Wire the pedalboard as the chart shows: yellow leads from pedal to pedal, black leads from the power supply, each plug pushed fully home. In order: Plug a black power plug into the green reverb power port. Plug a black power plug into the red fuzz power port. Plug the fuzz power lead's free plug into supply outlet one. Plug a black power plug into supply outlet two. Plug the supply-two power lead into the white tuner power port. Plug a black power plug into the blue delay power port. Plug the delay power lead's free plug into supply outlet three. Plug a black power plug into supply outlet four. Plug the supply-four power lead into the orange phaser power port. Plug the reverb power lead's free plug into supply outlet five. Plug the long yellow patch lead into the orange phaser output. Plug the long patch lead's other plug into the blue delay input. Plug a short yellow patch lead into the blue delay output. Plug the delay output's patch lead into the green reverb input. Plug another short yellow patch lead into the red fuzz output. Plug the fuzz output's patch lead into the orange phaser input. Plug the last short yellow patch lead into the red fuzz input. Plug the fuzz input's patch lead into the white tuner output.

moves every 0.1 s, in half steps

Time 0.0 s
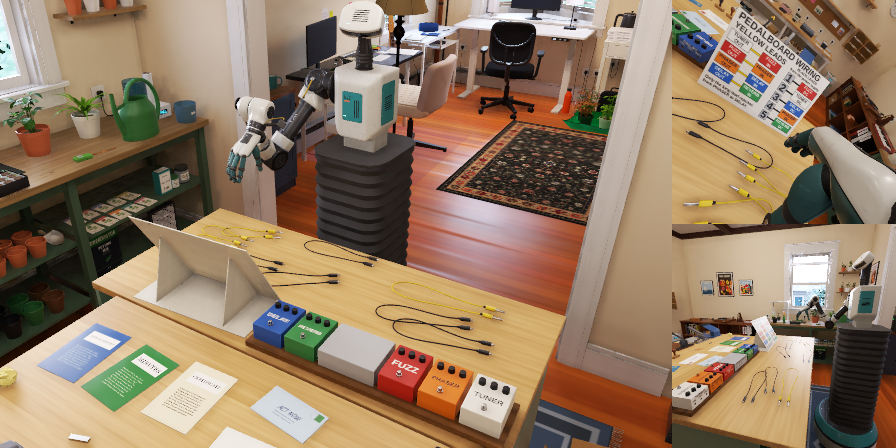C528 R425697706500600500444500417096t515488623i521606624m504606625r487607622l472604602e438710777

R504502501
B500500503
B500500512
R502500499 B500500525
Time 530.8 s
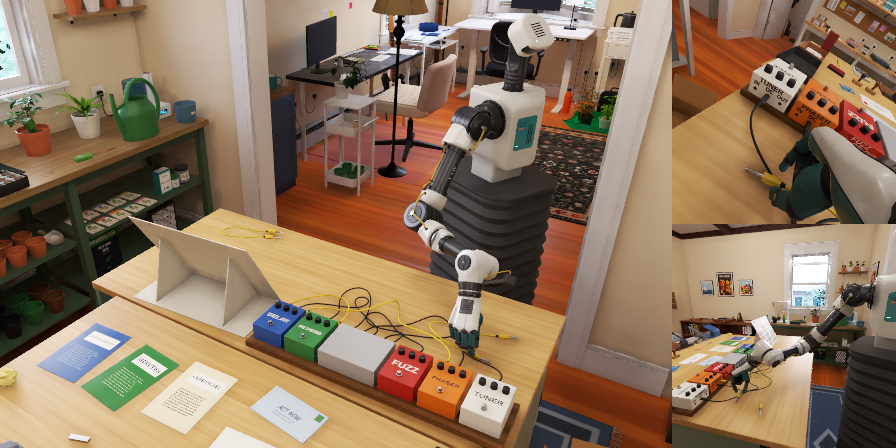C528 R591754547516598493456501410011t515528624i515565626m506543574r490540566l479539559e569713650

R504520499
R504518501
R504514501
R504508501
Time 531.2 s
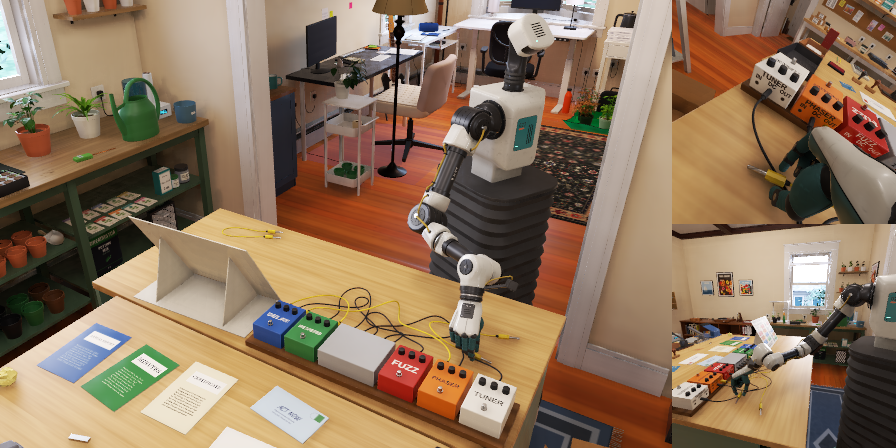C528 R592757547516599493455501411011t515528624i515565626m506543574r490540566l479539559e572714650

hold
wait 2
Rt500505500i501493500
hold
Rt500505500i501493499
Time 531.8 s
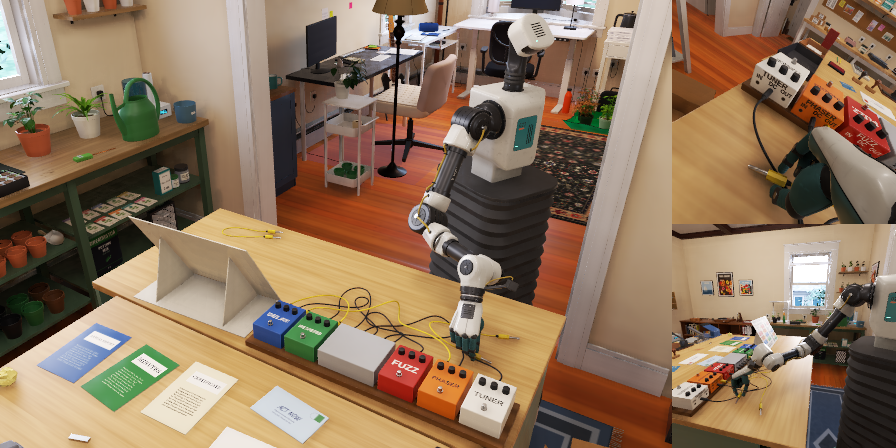C528 R592757546516599493455501411008t515530624i515562626m506543574r490540566l479539559e573714650

Rt500504500i501493499
Rt500501500i500497499
Rt500505498i501493498m500500499r500500499l500500499
Rt501510497i502489497m500500497r500500497l500500497
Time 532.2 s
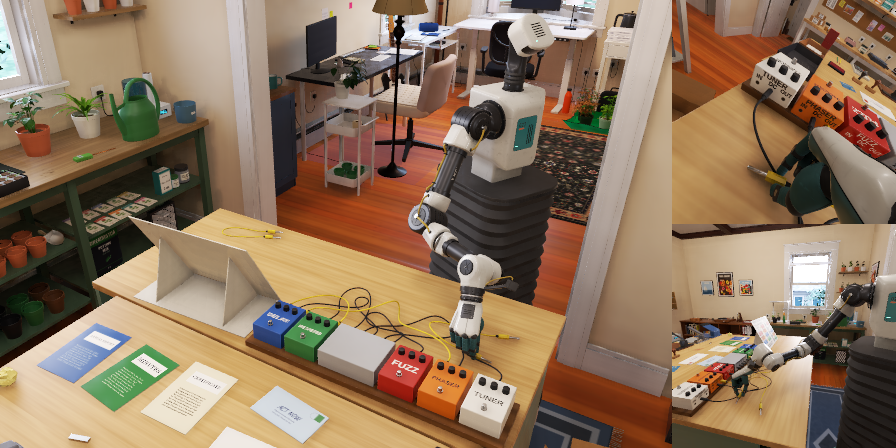C528 R592757546516599493455501411004t515532625i516557625m506543574r490540566l479539559e573714650

Rl501500497
Rm500500497r500500497
Rm500500497r500500497l501501498
Rm500500497l500500498
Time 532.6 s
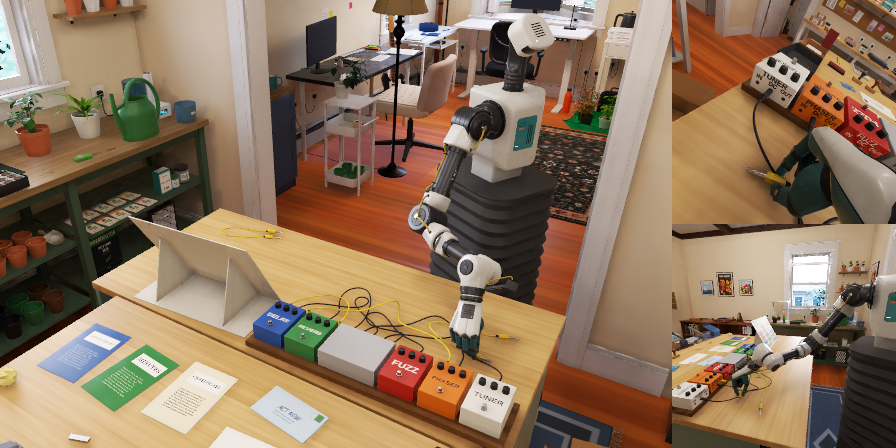C528 R592757546516599493455501411002t515532624i517556626m506544570r491540562l479539556e573714650

Rm500500497r500500497l500500498
Rm500500497r499500497l500500498
Rt501512497i501489496m500500497l500501498
R502498501t501517495i502484494m500500497r500501498l500501498
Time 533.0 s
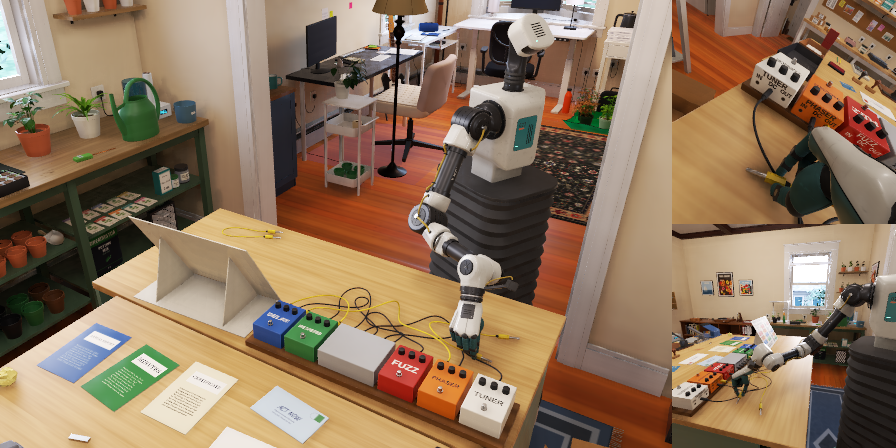C528 R592757546516599493455501411003t515532624i517556626m506544567r490540559l479540554e573714650

R502494501i503483493r500501498l500501498
R502488501t502517494m500501498
R501484502r500501499l500501499
R501482502
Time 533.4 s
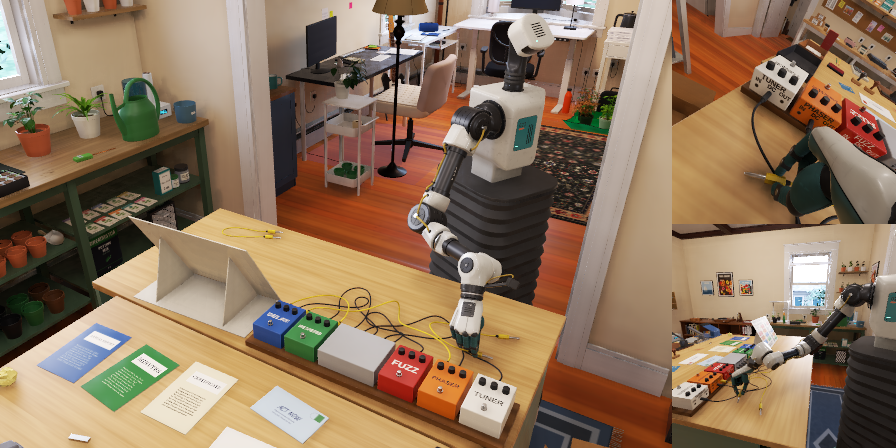C528 R592755546515599493455500411002t514533624i518555626m506545564r490541557l478541551e572714650

R501482502
R502482501m500500499r499501499
R500484500
R500486500
